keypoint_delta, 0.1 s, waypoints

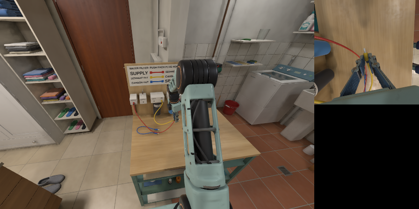R 147 567 599, 18 98 7, 34 1 -94, 13. Base. Head -9 35. Camera 743, 0 58 81, 100 0 0

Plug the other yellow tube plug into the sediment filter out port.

R501471500502498506504498537 B500500500 E500495
